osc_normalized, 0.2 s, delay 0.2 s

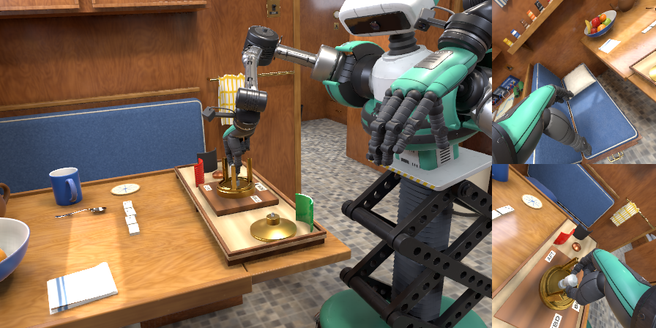R 495 -153 117, 1 0 -100, 2 -100 0, 12, tips 13 28 124, 15 65 126, 7 45 62, -10 43 56, -22 41 51. L 410 400 301, 0 0 -100, -100 0 0, 96, tips 15 12 123, 21 -106 124, 4 -106 125, -13 -107 122, -28 -104 102. Base. Camera 807 832 471, -31 -89 -32, -94 35 -5

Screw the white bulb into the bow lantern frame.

[0.000, 0.000, 0.019, 0.005, 0.001, 0.273, 0.65, 0.002, -0.011, 0.000, -0.001, 0.018, 0.002, 0.000, 0.000, 0.000, 0.000, 0.000, 0.000, 0.000, 0.000, 0.000, 0.000, 0.000, 0.000, 0.000, 0.000, 0.000, -1.00, 0.000, 0.000, 0.000, 0.000, 0.000, 0.000, 0.000, 0.000, 0.000, 0.000, 0.000, 0.000, 0.000, 0.000, 0.000, 0.000, 0.000, 0.000]
